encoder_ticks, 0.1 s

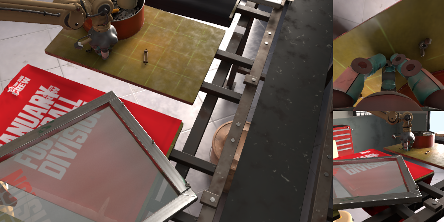R joints -7 69 117 0 90 -72, 763 95 21, 0 1 -100, 20 98 1, 8, tips 0 -16 120, 13 7 121, -12 7 121. Torso joints 228. Camera 542 -850 1001, 27 52 -81, 92 -39 6
1966,2833,3376,2052,3073,1234,8,0,-16,120,13,7,121,-12,7,121,228

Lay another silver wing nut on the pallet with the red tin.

1966,2835,3378,2050,3071,1234,7,0,-16,120,14,8,119,-12,6,121,228
